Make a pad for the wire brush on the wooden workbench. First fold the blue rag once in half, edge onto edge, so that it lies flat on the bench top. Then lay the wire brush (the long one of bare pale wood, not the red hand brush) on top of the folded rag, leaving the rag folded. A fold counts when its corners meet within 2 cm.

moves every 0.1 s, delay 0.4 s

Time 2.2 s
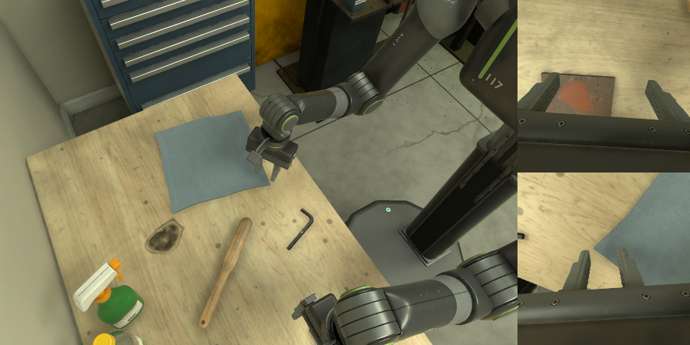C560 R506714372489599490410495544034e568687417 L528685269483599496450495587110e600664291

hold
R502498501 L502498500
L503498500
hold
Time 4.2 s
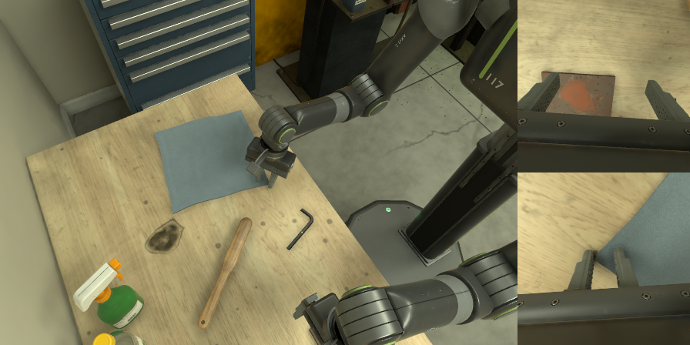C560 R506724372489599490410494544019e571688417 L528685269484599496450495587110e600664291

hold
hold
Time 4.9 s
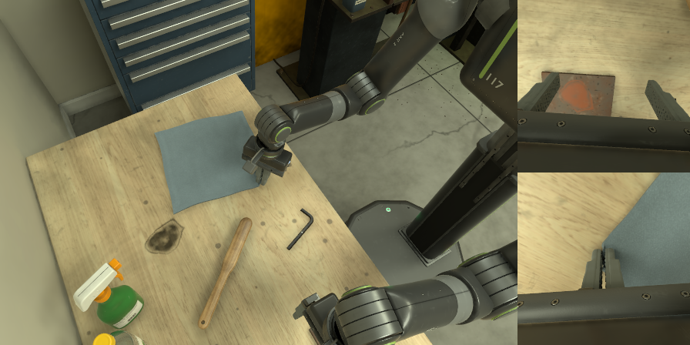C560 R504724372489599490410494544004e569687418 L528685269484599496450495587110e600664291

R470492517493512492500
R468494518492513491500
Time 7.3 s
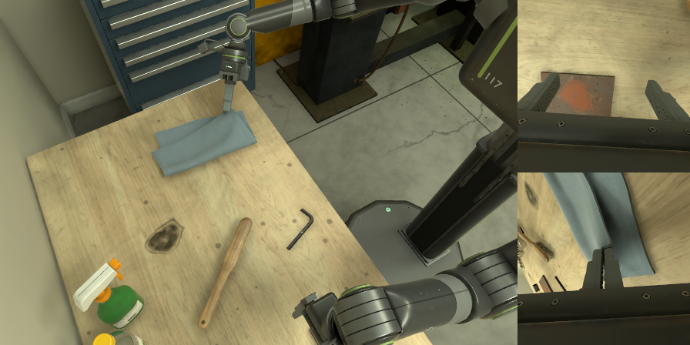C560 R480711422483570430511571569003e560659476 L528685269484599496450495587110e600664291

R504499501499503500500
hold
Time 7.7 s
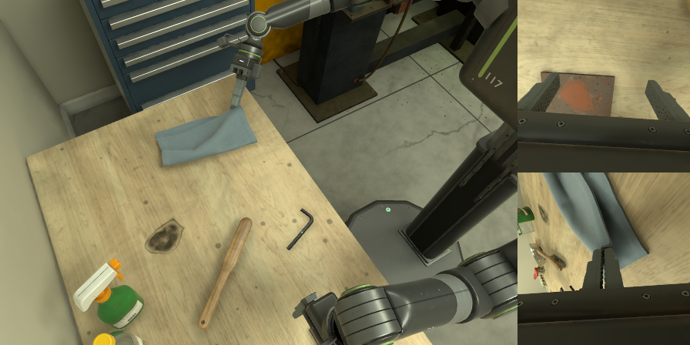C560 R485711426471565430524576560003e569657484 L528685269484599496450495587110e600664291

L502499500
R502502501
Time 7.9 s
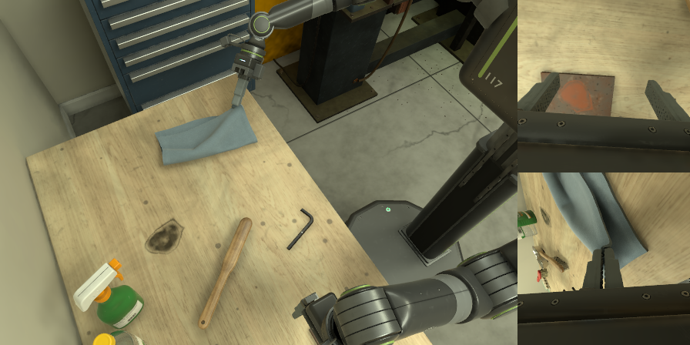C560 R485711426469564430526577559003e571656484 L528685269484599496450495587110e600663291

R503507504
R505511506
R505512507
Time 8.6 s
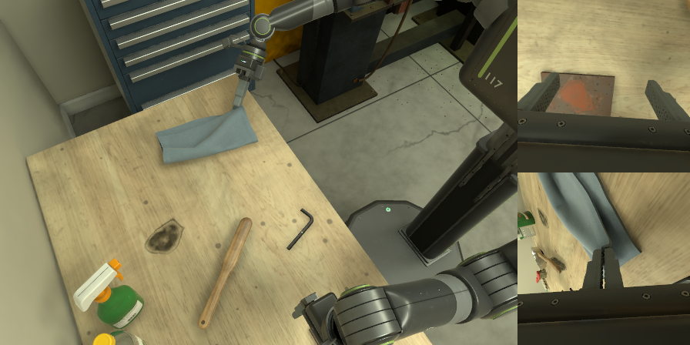C560 R486714428469564430526577559003e571657484 L528685269484599496450495587110e600664291

hold
hold
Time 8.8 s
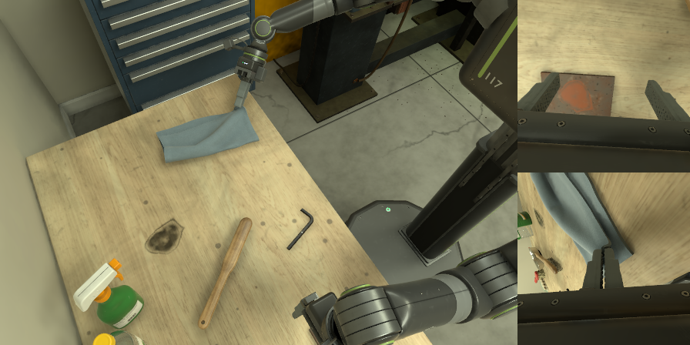C560 R486717429469564430526577559003e572659483 L528685269484599496450495587110e600664291

hold
hold
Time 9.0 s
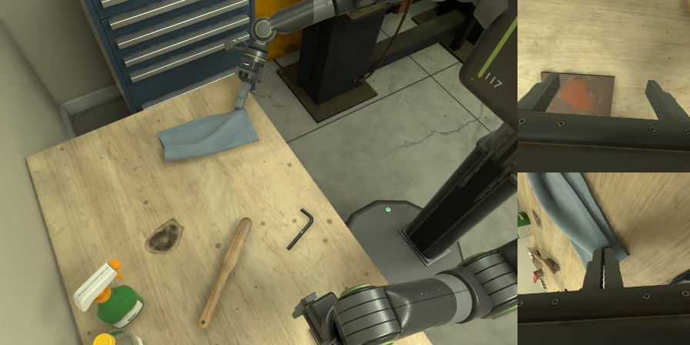C560 R487718430469564430526577559003e572659483 L528685269484599496450495587110e600664291

R502493503502499501500
R504484508504498503500
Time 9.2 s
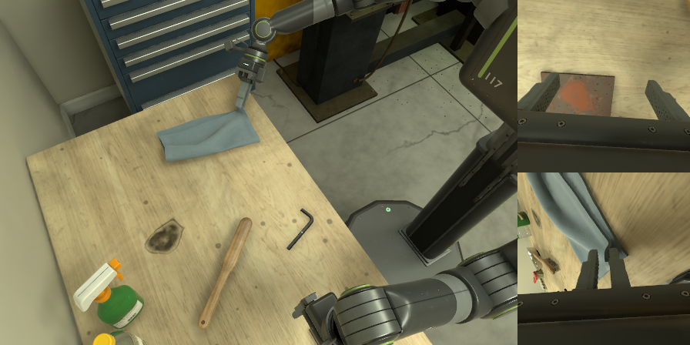C560 R487718430469564430526577559014e572659483 L528685269484599496450495587110e600664291

R500481505507496505516
R491484497510494507500
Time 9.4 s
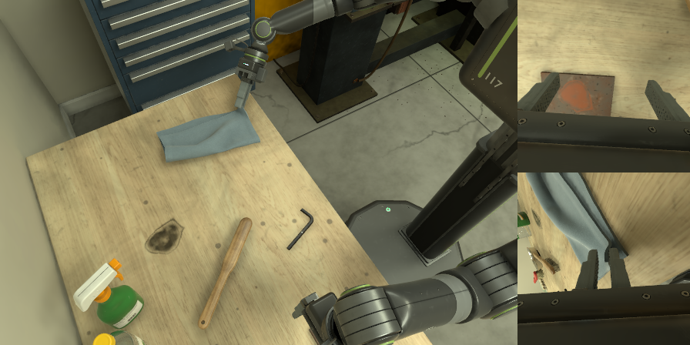C560 R487718430469564430526577559014e572659483 L528685269484599496450495587110e600664291

R481488489512492508500
R475492484513492509500
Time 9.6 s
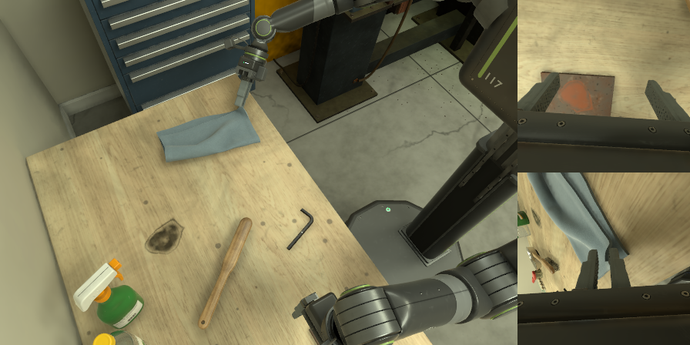C560 R487716431469565431524576561014e572658484 L528685269484599496450495587110e600664291

R473494482513492510500
R473495482513492510500
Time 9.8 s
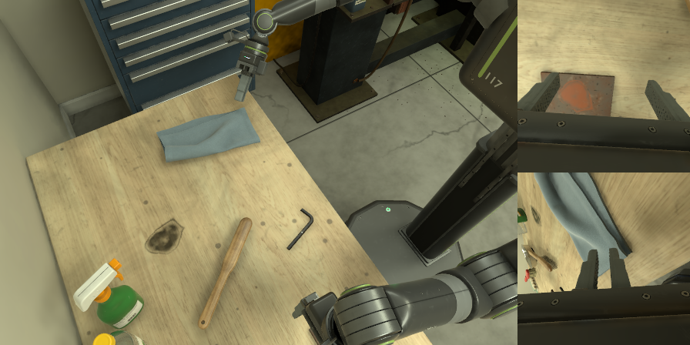C560 R486713432468568434519573566014e572654487 L528685269484599496450495587110e600664291

R473495482514492509500
R474495482514492509500
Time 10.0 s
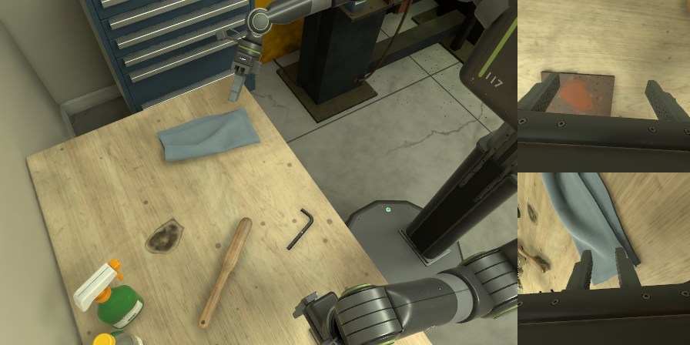C560 R481710429468572438510567573030e569654485 L528685269484599496450495587110e600664291

R472496481514491510500
R471498481514491510500
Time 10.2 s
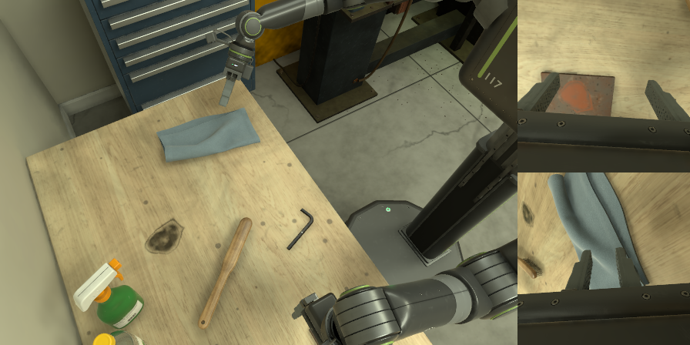C560 R476710425466574442502562578030e564657480 L528685269484599496450495587110e600663291

R470500481513492510500
R468502481513492510500
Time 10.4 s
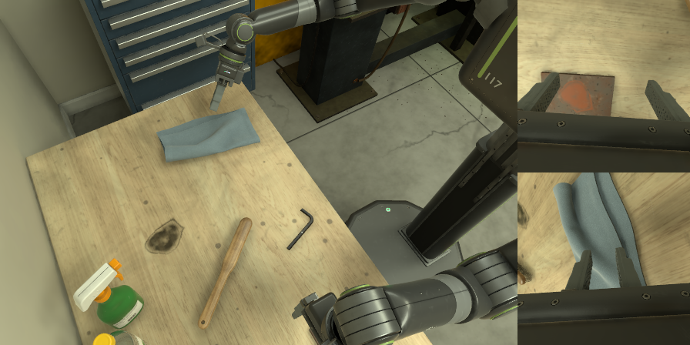C560 R468709420464578449490551585030e559659474 L528685269484599496450495587110e600664291

R467503481514492510500
R467504481514493510500
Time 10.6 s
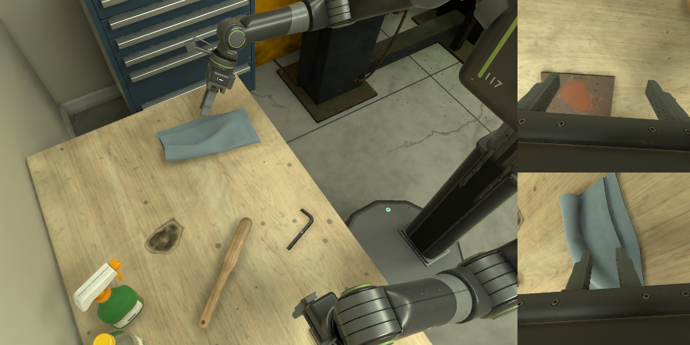C560 R462708416461580455480541589030e554662467 L528685269484599496450495587110e600664291

R470504482512493509500
R475504484510494507500
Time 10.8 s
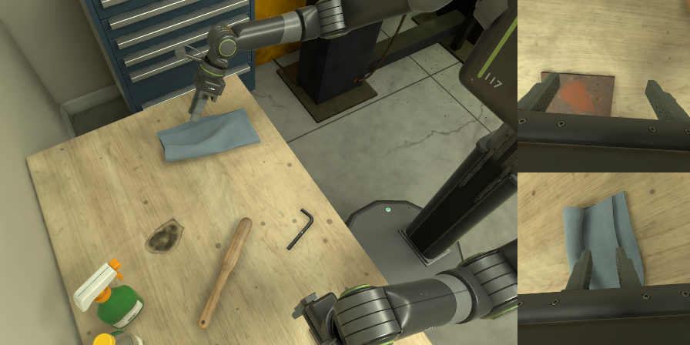C560 R455709412458581460472530591030e549663460 L528685269484599496450495587110e600664291

R482502489508496506500
R490500494505497504500
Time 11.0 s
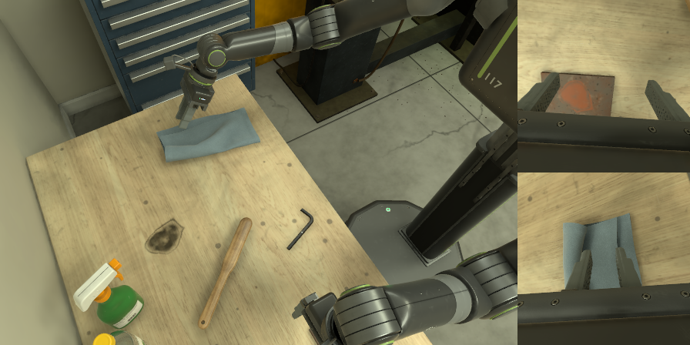C560 R447710408454582466464518592030e544664451 L528685269484599496450495587110e600664291

R496500497
R499499499501500501500
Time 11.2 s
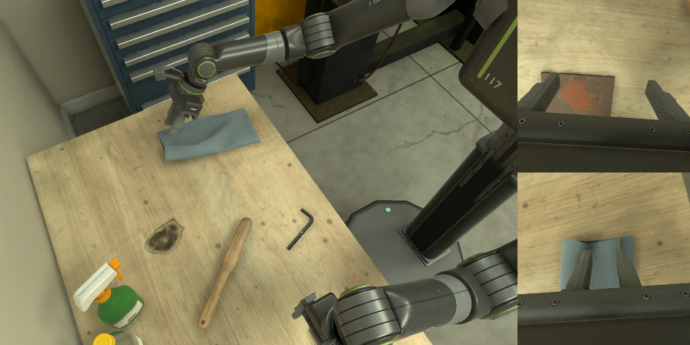C560 R440711403451582470458508591030e540663442 L528685269484599496450495587110e600664291

hold
hold
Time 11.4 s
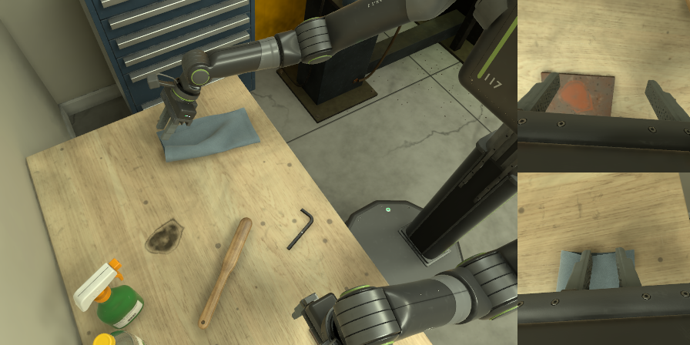C560 R436712401448581473456502590030e537662436 L528685269484599496450495587110e600664291

hold
hold
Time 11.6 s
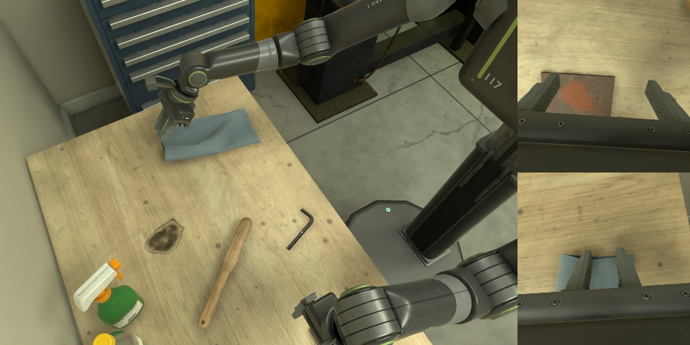C560 R435713401448581473455500589030e535661434 L528685269484599496450495587110e600664291

R503498499
hold
R503498500
hold
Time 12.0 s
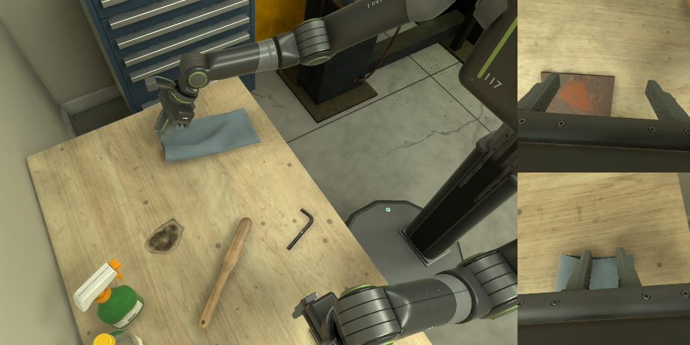C560 R435712401448581474455500589030e535661434 L528685269484599496450495587110e600664291

R502498500
hold
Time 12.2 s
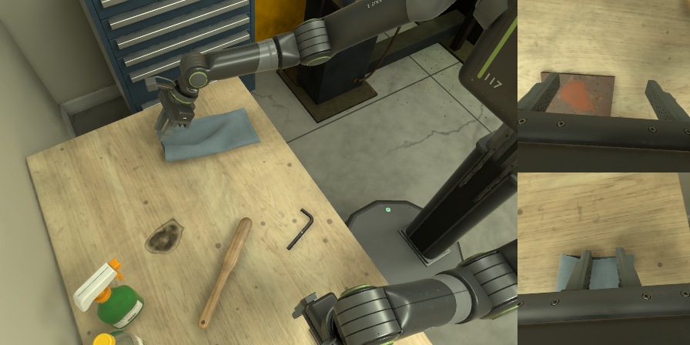C560 R435712400448581474455500589030e536662434 L528685269484599496450495587110e600664291

R502499501500501499500
R502501502501503497500
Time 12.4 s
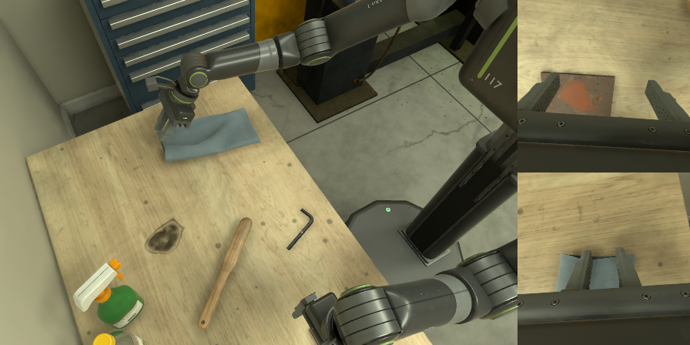C560 R436712401448581474455500589030e536662434 L528685269484599496450495587110e600664291

R502503503502505495500
R502504504503506493500
R503507506504507492500
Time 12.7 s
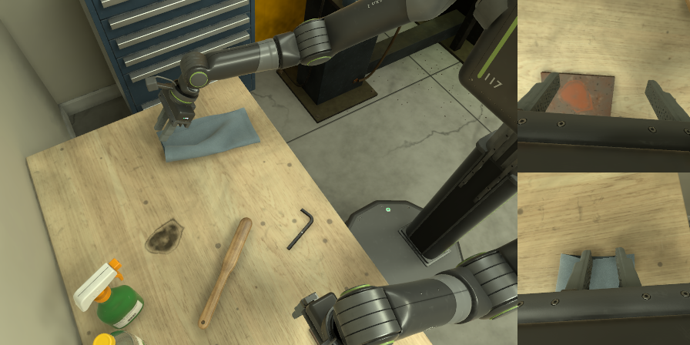C560 R436712401448581474455500589030e536662434 L528685269484599496450495587110e600664291

R503508506504508491500
R503510505503507492500
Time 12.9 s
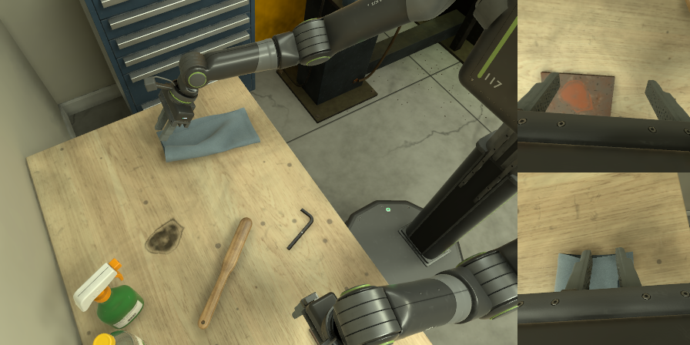C560 R435713401450583476458501591030e535661433 L528685269484599496450495587110e600664291

R503511504502504495500
R503510502501502498500
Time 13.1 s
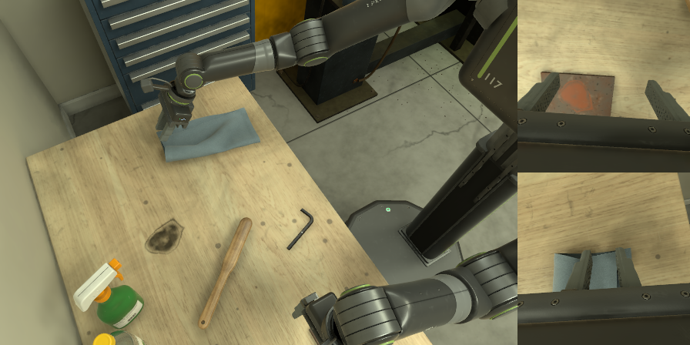C560 R435715403453586481462500593030e533660431 L528685269484599496450495587110e600664291

R503507500
R504504499500500500491
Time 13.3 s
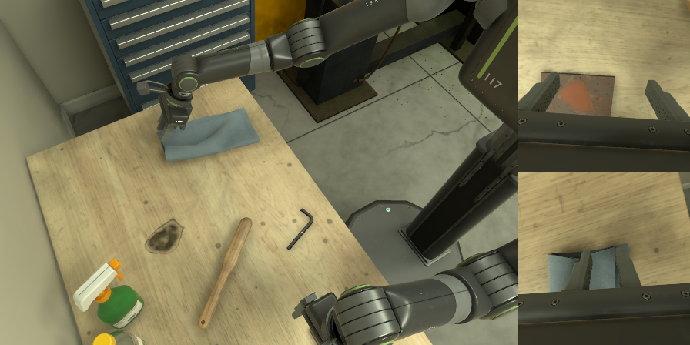C560 R436717404458590486468500595030e531657428 L528685269484599496450495587110e600664291

R504500497
R504498495500500500482
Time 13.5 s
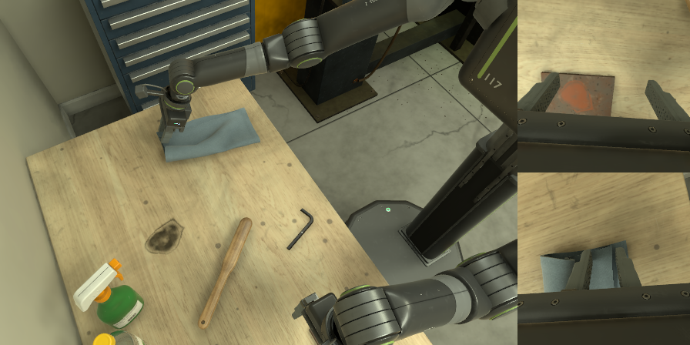C560 R436720405461591488470500595030e529655425 L528685269484599496450495587110e600664291

R505498494
R504497495500500500490
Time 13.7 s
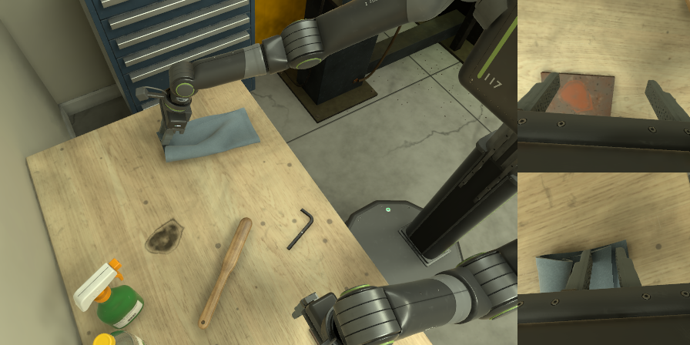C560 R436722405461591488471500596030e528654424 L528685269484599496450495587110e600664291

R504498496500500500494
R504497497500500501495
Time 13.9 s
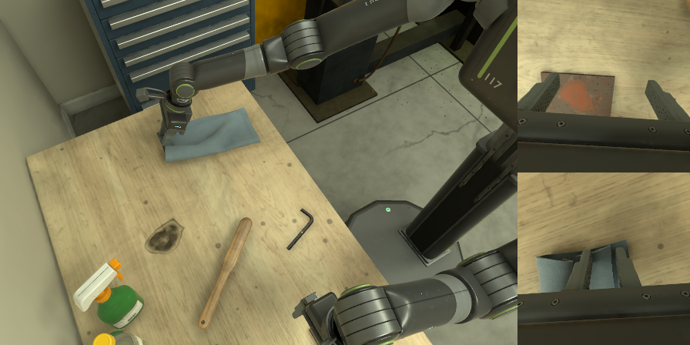C560 R436722404461591488470500596027e528654423 L528685269484599496450495587110e600664291

hold
R504494501499500501500
